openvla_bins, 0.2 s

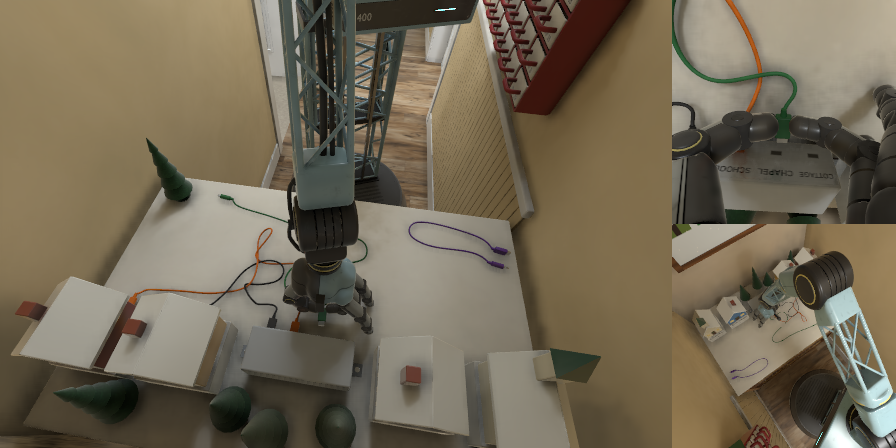R -27 178 653, -4 66 75, 100 9 -2, 9, tips 0 -17 159, 30 96 176, 0 15 160, -30 95 176. Base. Camera 676, 2 -54 -84

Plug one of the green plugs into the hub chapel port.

124 135 125 128 131 131 0 128 128 128 128 128 128 128 128 128 128 128 128 128 128 128
